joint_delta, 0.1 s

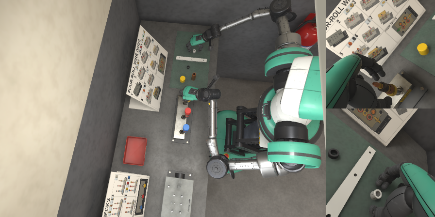R joints 27 91 -50 102 68 -27 26, 451 -464 18, 0 0 -100, 100 0 0, 40, tips 15 19 124, 24 74 125, 7 74 125, -10 40 66, -21 39 59. L joints 67 16 -68 108 35 -91 56, 455 -83 159, 0 0 -100, -94 35 0, 42, tips 15 -19 124, 24 -75 125, 6 -75 125, -10 -40 66, -21 -39 59. Torso joints 280. Base. Camera 493 336 1281, 8 -28 -96, -99 -13 -5

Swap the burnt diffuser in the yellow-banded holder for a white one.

R500499500503492499508501t500500500i500500500m500500500r500500500l500500500 L500500500500500500500501t500500501i500500500r500500500l500500500 B500500500
